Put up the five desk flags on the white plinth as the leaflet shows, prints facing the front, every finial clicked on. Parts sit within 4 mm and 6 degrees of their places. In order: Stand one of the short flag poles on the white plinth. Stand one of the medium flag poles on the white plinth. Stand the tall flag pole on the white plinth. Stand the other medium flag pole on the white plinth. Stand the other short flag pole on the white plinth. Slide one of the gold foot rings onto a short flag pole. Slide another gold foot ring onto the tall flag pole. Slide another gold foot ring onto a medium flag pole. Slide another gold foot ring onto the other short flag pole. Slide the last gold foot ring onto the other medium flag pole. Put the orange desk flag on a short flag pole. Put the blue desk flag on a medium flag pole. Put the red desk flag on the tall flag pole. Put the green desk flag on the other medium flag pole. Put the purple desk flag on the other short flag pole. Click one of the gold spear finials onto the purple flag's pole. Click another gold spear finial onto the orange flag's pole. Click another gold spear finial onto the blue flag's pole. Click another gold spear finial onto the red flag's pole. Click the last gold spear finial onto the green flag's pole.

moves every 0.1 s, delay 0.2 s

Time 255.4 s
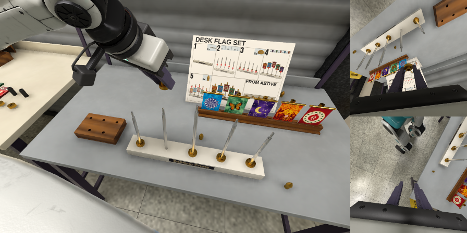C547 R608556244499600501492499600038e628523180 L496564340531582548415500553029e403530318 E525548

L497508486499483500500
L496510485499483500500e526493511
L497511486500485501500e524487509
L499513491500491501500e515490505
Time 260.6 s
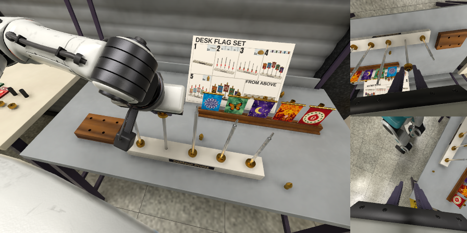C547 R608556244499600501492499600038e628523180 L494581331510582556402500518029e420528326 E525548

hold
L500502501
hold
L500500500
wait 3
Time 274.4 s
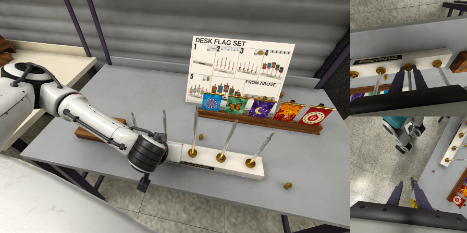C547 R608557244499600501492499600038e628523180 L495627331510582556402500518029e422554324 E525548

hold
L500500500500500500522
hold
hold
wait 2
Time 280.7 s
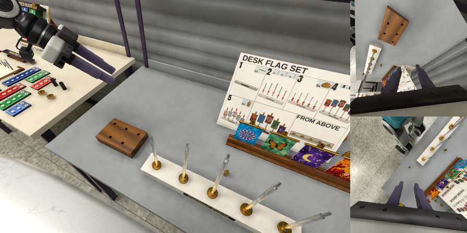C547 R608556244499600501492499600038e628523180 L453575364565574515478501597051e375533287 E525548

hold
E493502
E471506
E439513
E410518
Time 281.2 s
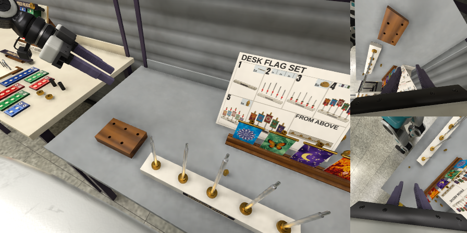C547 R607556246499600501491499600038e629523182 L450575363565574516476501597051e374533285 E524548

E395521
E399520
E422516
hold
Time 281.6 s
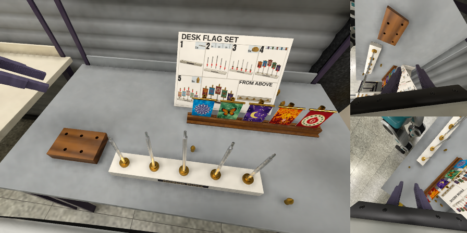C552 R594555286499600500454499589038e638521234 L405573336555574539442501581051e364532235 E502553

hold
hold
hold
hold
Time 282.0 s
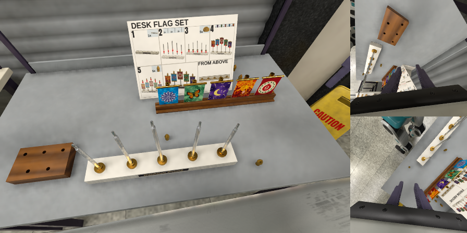C554 R581554304499600500437499578038e634521263 L386573315545574549426501567051e366531207 E490555

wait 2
R498504508499503501504
R496508518498505503503
R495511528498508504500
R496513536498510505505
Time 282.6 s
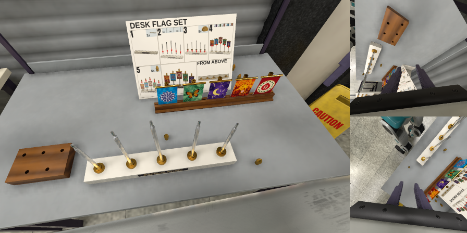C554 R581555306498600499438499579038e634521264 L385572314545574549426501567051e366531207 E490555

R494514539497511506500
R493515541497512506504
R493515543497512506500
R493516543498511506500e487494520
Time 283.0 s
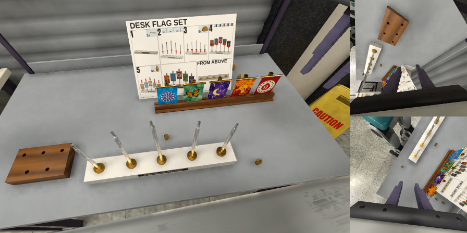C554 R578560321490599495450499587042e631519271 L385573314545574549426501567051e366531207 E490555

R492518541499510506500
R491520539499510506500
R491523539499509505500
R491524540500508505500
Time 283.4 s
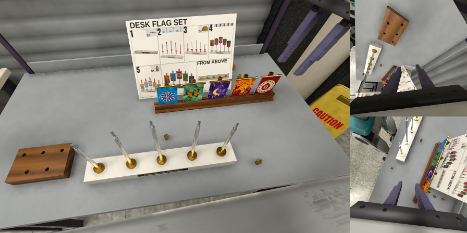C554 R575568339480598493465500594045e625517281 L385572314545574549426501567051e366531207 E490555

R492523539500507505500
R493522537500507505500
R493523536500508504500
R493525533500507504500
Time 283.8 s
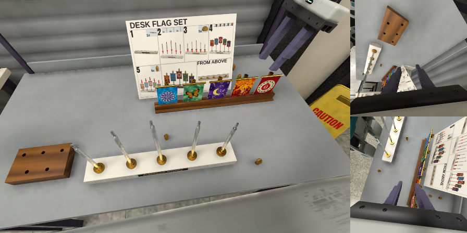C554 R572578356472596493477500597045e617519291 L385572314545574549426501567051e366531207 E490555

R495528522501504503500
R498529510e495509505
R500523504
R500515502
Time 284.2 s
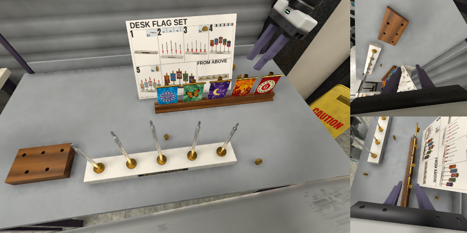C554 R569589369466594495486501599045e608524300 L385572314545574549426501567051e366531207 E490555

R500508501
hold
hold
R500507500
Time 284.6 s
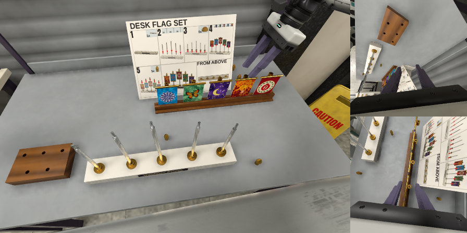C554 R569598371466594496487500599045e608527301 L385573314545574549426501567051e366531207 E490555

R501515500
R500517500
R499514500
R499512499
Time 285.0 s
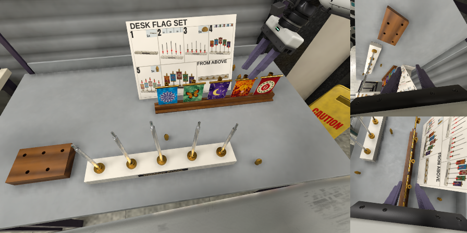C554 R570601371466594496487500599045e608529301 L385573314545574549426501567051e366531207 E490555

R500510499
R501508500
R500505501
hold
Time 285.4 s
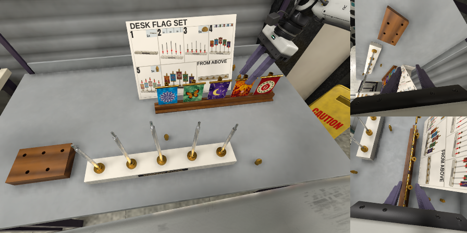C554 R569606370466594496487500599045e607531301 L385573314545574549426501567051e366531207 E490555

R500500500
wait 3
R500500500500500500460
R500500500500500500460
R500500500500500500460
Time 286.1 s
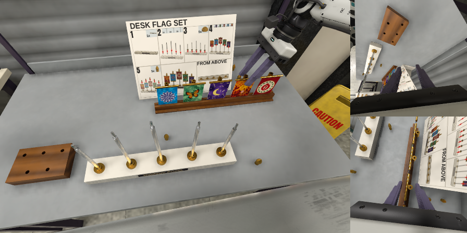C554 R569608371466594496487499599045e607532301 L385573314545574549426501567051e366531207 E490555

hold
R500500500500500500477
hold
hold
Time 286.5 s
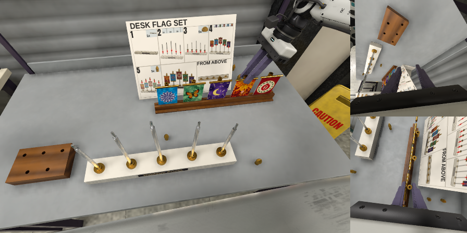C554 R569608371466594496487499599022e607532301 L385573314545574549426501567051e366531207 E490555

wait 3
R500499500
R500497500
R500495500
R500494499
R500495499
R501495500
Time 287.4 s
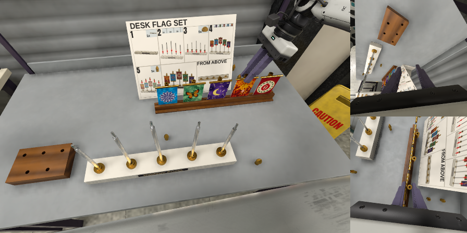C554 R569606371466594496487499599022e607531301 L385573314545574549426501567051e366531207 E490555

R501494500
R500494500
R499494500
R500494500
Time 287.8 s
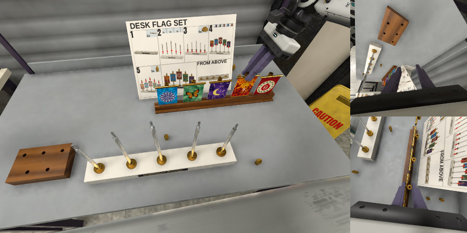C554 R569604370466594496487499599022e608530301 L385573314545574549426501567051e366531207 E490555

R500495500
R500495500
R500495500
R500495500
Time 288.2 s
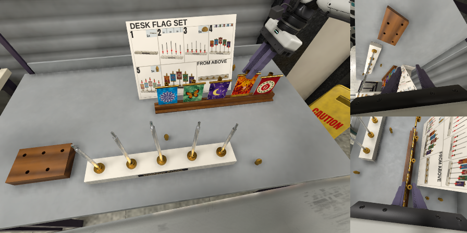C554 R569601371466594496487499599022e608529301 L385573314545574549426501567051e366531207 E490555

R500495500
R500496500
hold
hold
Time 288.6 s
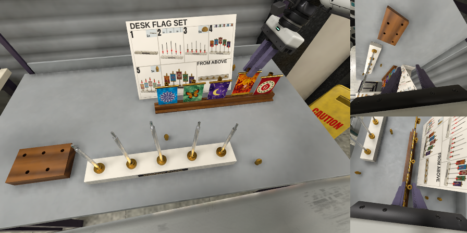C554 R569599371466594496487499599022e608528300 L385573314545574549426501567051e366531207 E490555

R499493500
R497485498
R491477487
R483472476
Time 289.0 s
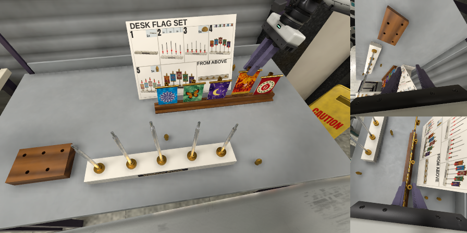C554 R569597370466594496487499599022e608528300 L385573314545574549426501567051e366531207 E490555

R477469470e515483484
R473470468
R470475472
R467481477
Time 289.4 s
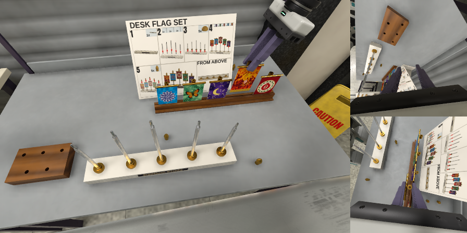C554 R561583360466594497487498599022e614521295 L385572314545574549426501567051e366530207 E490555

R463485481
R460486482
R457487482
R456488483
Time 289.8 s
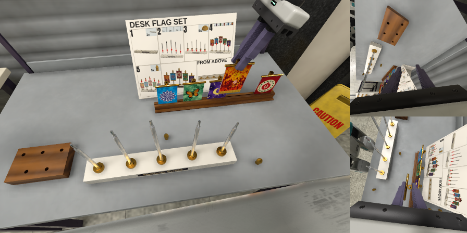C554 R545575350466594496487499599022e614517293 L385572314545574549426501567051e366531207 E490555

R457489482e484487510
R458488481
R455486481
R452484482
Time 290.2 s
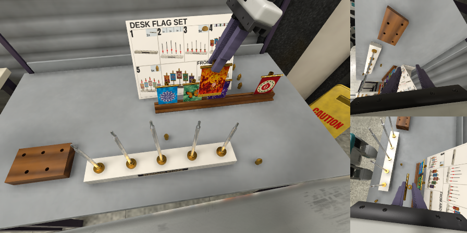C554 R526570342466594496487499599022e608513297 L385572314545574549426501567051e366531207 E490555

R454485483
R458488483e473486509
R459490483e472485507
R458490483
